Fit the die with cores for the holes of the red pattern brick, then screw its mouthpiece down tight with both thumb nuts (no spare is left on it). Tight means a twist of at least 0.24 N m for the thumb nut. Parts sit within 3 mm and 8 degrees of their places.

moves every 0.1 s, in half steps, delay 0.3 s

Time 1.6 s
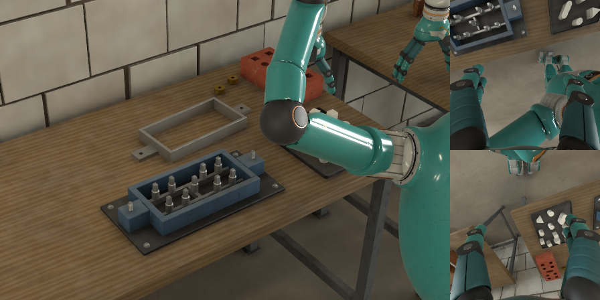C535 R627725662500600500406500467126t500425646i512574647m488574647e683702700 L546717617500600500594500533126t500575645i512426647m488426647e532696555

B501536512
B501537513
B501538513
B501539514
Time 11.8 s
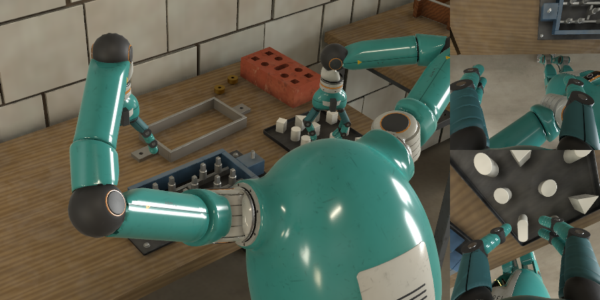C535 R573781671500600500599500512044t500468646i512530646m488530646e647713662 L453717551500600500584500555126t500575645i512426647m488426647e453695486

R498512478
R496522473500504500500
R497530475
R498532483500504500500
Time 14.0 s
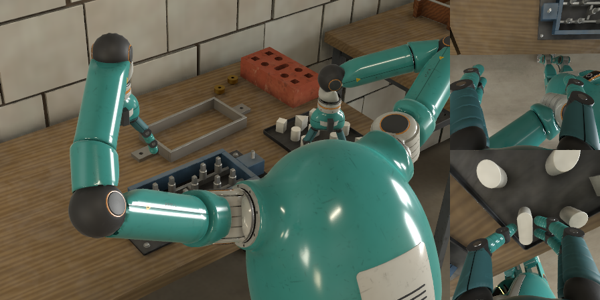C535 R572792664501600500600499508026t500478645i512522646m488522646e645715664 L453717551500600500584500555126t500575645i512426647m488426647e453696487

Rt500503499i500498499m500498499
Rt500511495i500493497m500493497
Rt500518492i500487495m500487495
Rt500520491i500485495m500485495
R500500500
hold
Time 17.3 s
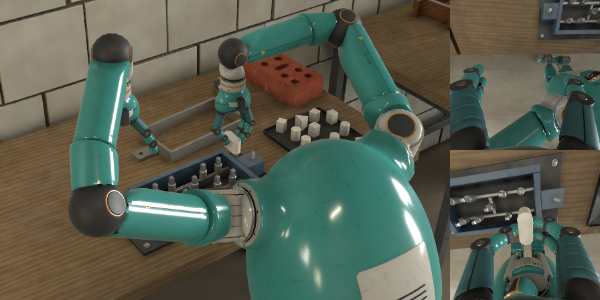C535 R507760633501600500584499555017t500484644i512518646m488518646e576700668 L453717551500600500584500555126t500575645i512426647m488426647e453695486

R437528470
R456530478
R480536487
R494528495
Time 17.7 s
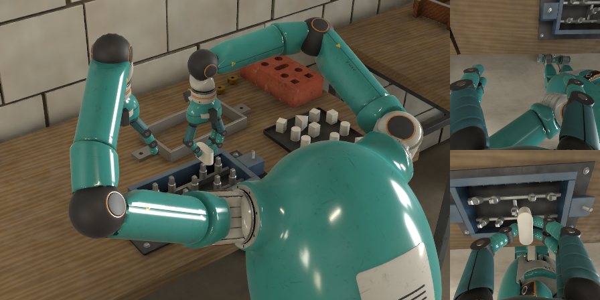C535 R489765625501600500580499560017t500484644i512518646m488518646e556704659 L453717551500600500584500555126t500575645i512426647m488426647e453696487

R498516499
hold
hold
hold
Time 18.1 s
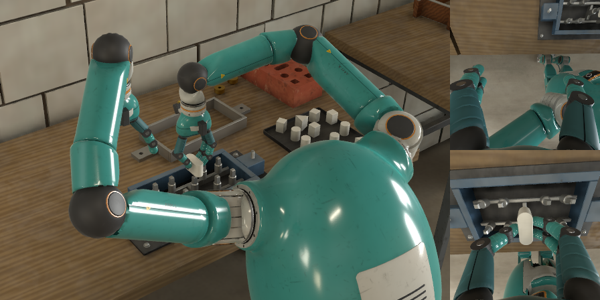C535 R486771623501600500580499560017t500484644i512518646m488518646e552707658 L453717552500600500584500555126t500575645i512426647m488426647e453696487

R500500500
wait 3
R500502500
R500506497
R500510497
R500510500
R500510500
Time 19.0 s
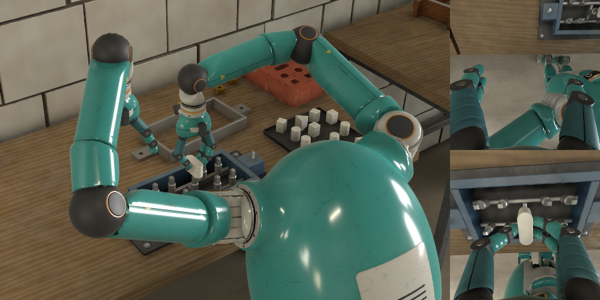C535 R486771624501600500580500560017t500484644i512518646m488518646e552707658 L453717551500600500584500555126t500575645i512426647m488426647e453696487

R500508500
R498508499
R498510499
R500510500
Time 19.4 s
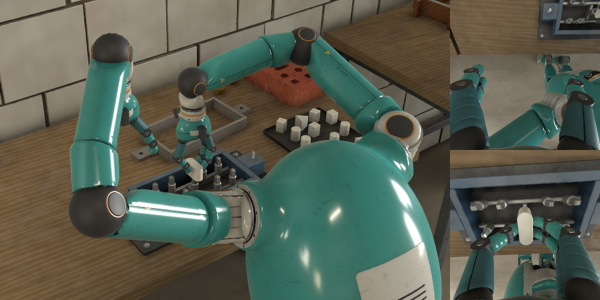C535 R486774623501600500580499560017t500484644i512518646m488518646e552709658 L453717552500600500584500555126t500575645i512426647m488426647e453696487

R498512499
R498496499
hold
hold
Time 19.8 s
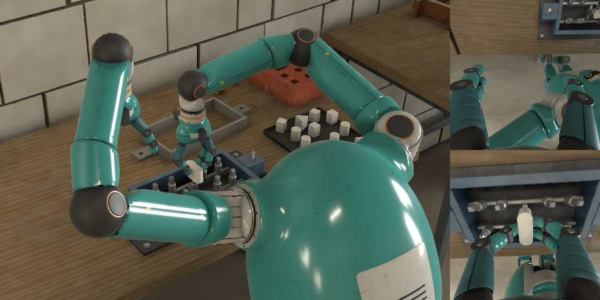C535 R486776623501600500580499560017t500484644i512518646m488518646e551710658 L453717552500600500584500555126t500575645i512426647m488426647e453696487

hold
hold
hold
R498500499
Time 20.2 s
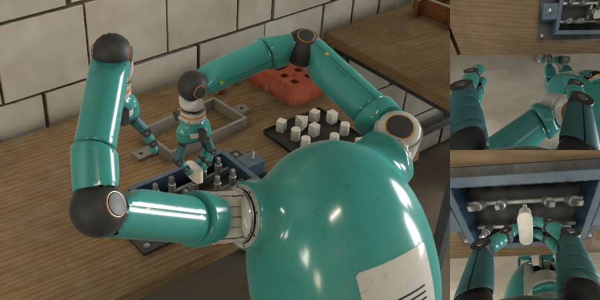C535 R486775623501600500580499560017t500484644i512518646m488518646e551709658 L453717552500600500584500555126t500575645i512426647m488426647e453696487

R498504499
R500510500
R500514500
R498512499
R498510499
R498510499
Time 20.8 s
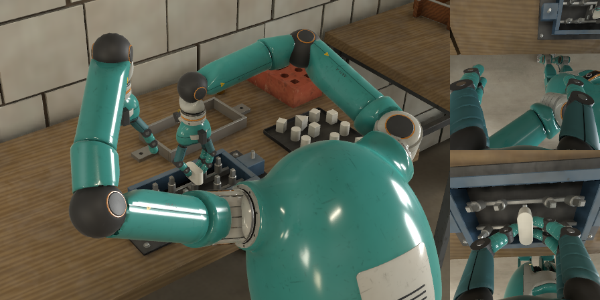C535 R486777623501600500580499560017t500484644i512518646m488518646e551710658 L453717552500600500584500555126t500575645i512426647m488426647e453696487

R498510499
hold
R500506500
hold
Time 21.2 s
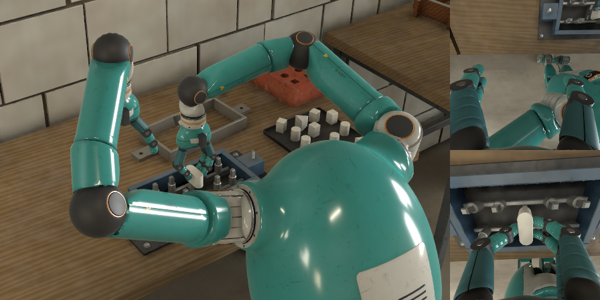C535 R486779623501600500580499560017t500484644i512518646m488518646e551711659 L453717552500600500584500555126t500575645i512426647m488426647e453696487

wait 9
R500500500
hold
hold
hold
R500500500
hold
hold
hold
hold
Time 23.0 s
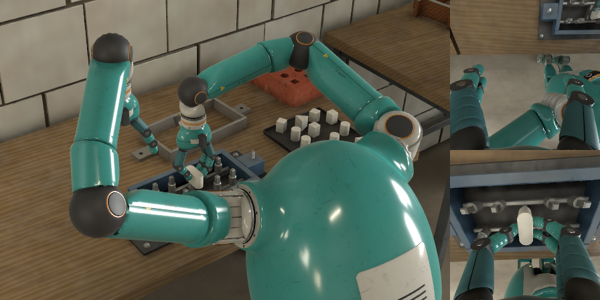C535 R486779623501600500580499560020t500482645i512519646m488519646e551711659 L453717551500600500584500555126t500575645i512426647m488426647e453696487

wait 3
Rt500517493
Rt500508497i500493498m500493498
Rt500499500i500500501m500501500
Rt500499500i500502500m500502500
Rt500498500i500503500m500503500
Rt500497500i500504500m500503500
Rt500490500i500509500m500508500
Rt500490500i500507500
Ri500505500
Rm500503500
hold
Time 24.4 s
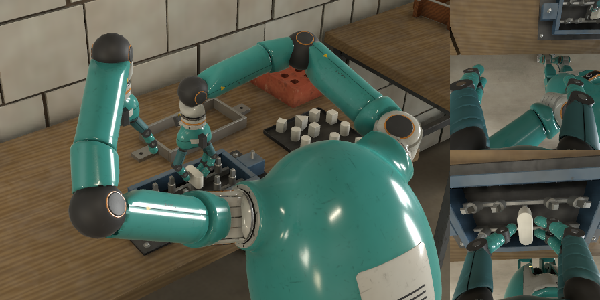C535 R486779623501600500580500560035t500473645i512526646m488526646e551711659 L453717551500600500584500555126t500575645i512426647m488426647e453696487

R500498500i500501500
R500492500
R499476502
R502458504
R520452516499498502500
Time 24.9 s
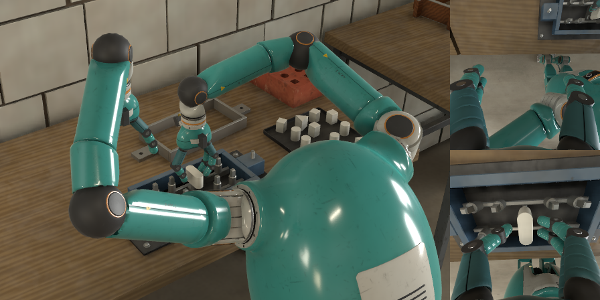C535 R486779623501600500580500560041t500470645i512528646m488528646e551711659 L453717551500600500584500555126t500575645i512426647m488426647e453696487

R544458535499496502500
R562474550500494500500
R571490555501492498500
R573500556501492498500
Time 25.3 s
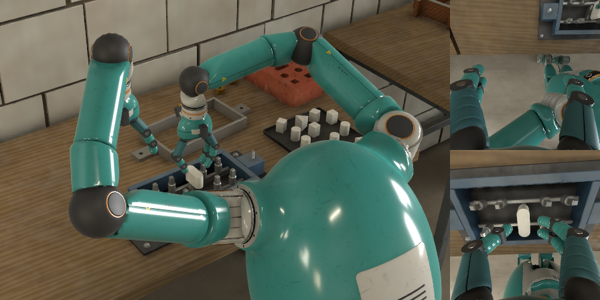C535 R488772625500600500580500560041t500470645i512529646m488529646e554708660 L453717551500600500584500555126t500575645i512426647m488426647e453696487

R570502556500492500500e581500534
R572504558500492500500 Le504496498
R573506559498492499500
R572504560500492500500
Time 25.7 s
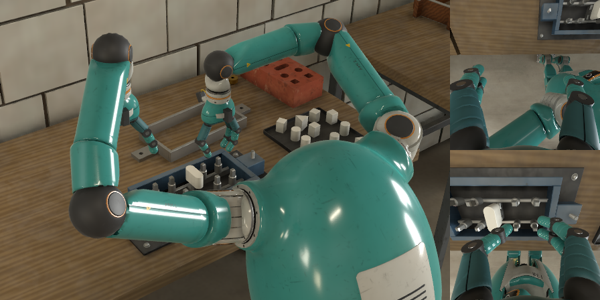C535 R502768636500600500577500564041t500470645i512529646m488529646e570707668 L453717552500600500584500555126t500575645i512426647m488426647e453696487

R573512556500492497500
R571506555501492498500
R573506556501492498500
R575506557500492500500
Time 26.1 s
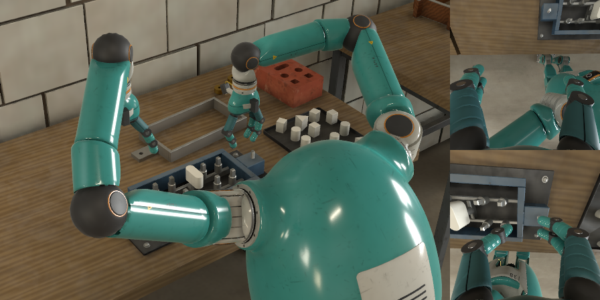C535 R518770649499600500573501569041t500470645i512529646m488529646e589707674 L453717551500600500584500555126t500575645i512426647m488426647e453696486

R573506556500492500500
R575506557501492498500
R573504559500492497500
R572508558500492500500e575504480
